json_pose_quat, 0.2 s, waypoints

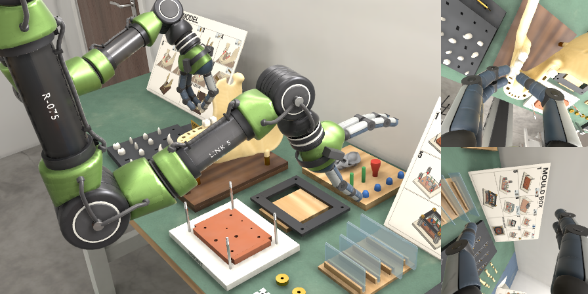R 586 -334 261, 86 -18 -48, 49 -1 87, 126, tips 0 -75 146, 12 74 147, -12 74 147. L 563 206 195, 0 1 -100, 40 -91 0, 11, tips 0 11 144, 12 -15 146, -12 -18 146. Base. Camera -93 -938 809, 45 74 -49, 82 -57 -10
{"right": {"position": [0.586, -0.334, 0.261], "rotation": [0.409, 0.641, 0.574, 0.303], "gripper": 0.126, "thumb": [0.000, -0.075, 0.146], "index": [0.012, 0.074, 0.147], "middle": [-0.012, 0.074, 0.147]}, "left": {"position": [0.563, 0.206, 0.195], "rotation": [0.002, -0.978, -0.206, -0.001], "gripper": 0.011, "thumb": [0.000, 0.011, 0.144], "index": [0.012, -0.015, 0.146], "middle": [-0.012, -0.018, 0.146]}, "base": [0.000, 0.000, 0.000]}

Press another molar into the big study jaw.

{"right": {"position": [0.586, -0.335, 0.261]}, "left": {"position": [0.563, 0.151, 0.204], "rotation": [0.003, -0.977, -0.215, 0.000], "gripper": 0.000, "thumb": [0.000, 0.004, 0.141], "index": [0.012, -0.006, 0.143]}}
